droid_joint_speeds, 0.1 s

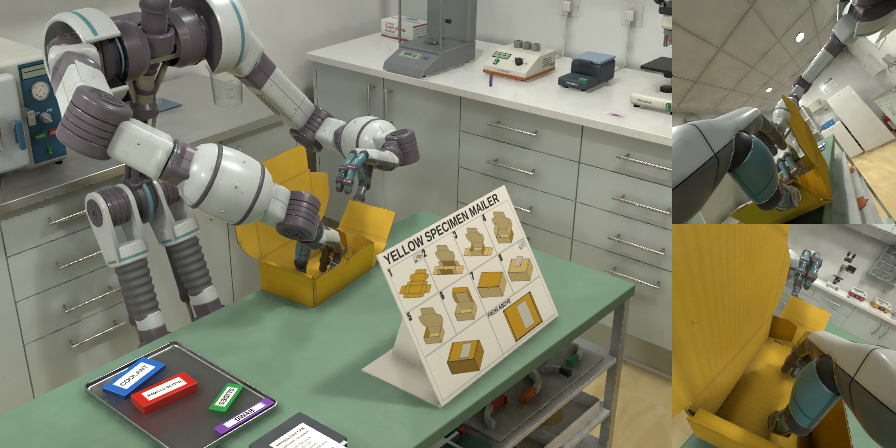R joints 108 32 -123 90 -39 43 111, 617 -25 905, -18 1 -98, -13 99 3, 70, tips 22 13 153, 30 103 155, 6 104 154. L joints 14 42 -3 110 126 -62 -76, 526 193 1006, 18 -77 -62, -14 60 -79, 66, tips 21 -14 153, 30 -101 155, 6 -101 154. Torso joints 529. Base. Camera 1962 -1328 1905, -63 65 -42, 72 69 -2

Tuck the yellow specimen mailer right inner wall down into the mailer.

[0.00, 0.00, 0.00, 0.00, 0.00, 0.00, 0.00, 0.39, 0.000, 0.000, 0.000, 0.000, 0.000, 0.000, 0.003, -0.016, 0.004, 0.06, 0.01, -0.04, 0.08, -0.05, 0.07, 0.12, 0.46, 0.009, -0.012, 0.001, 0.000, 0.000, 0.000, 0.000, 0.000, 0.000, 0.000, 0.000, 0.000, 0.00]
